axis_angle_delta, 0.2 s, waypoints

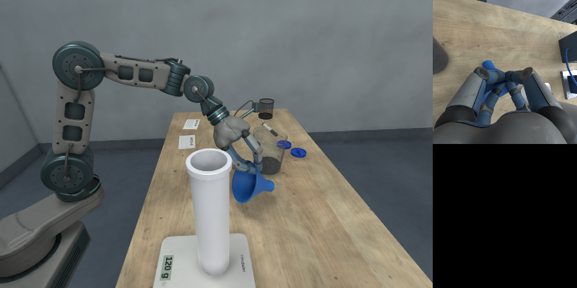R 196 -595 1050, -33 -55 -77, -73 66 -16, 2, tips 0 -11 156, 10 0 156, 0 11 156, -10 0 156. Camera -311 -481 1421, 87 -2 -50, -3 -100 -3

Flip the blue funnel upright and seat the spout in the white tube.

position: 0.0 0.0 3.0; rotation: 0.17 0.69 0.70 8.5; gripper: 0.0; thumb: 0.0 1.5 -0.9; index: -2.3 0.0 -1.6; middle: 0.0 -2.3 -1.5; ring: 2.2 0.0 -1.5
